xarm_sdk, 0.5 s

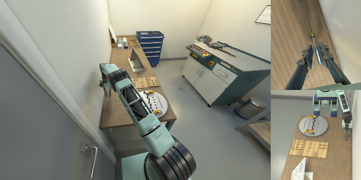R 637 253 50, -14 10 -99, 18 98 8, 19. Base. Camera 2 119 694, 71 -15 -69, -20 -98 0
arm.set_servo_cartesian([637.0, 253.0, 49.6, 175.5, -8.8, 170.4])
arm.set_gripper_position(119)
base.move(0.0, 0.0, 0.0)

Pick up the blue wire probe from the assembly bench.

arm.set_servo_cartesian([637.0, 253.0, 38.5, 175.4, -8.6, 170.3])
base.move(0.0, -0.2, 0.0)
